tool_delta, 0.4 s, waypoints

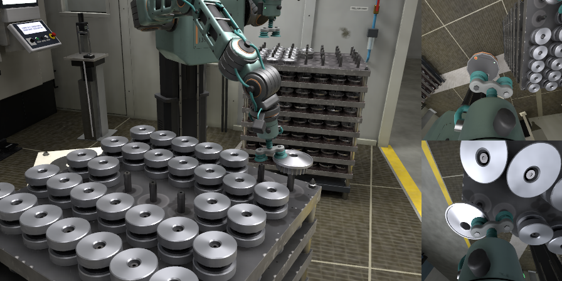R 154 394 866, 19 98 5, -98 19 3, 0. L 181 148 1199, 0 100 0, -82 0 -57, 40. Camera 585, 1 38 93, 100 -2 0

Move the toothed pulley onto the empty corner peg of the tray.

R502502511499500500500 L499500500
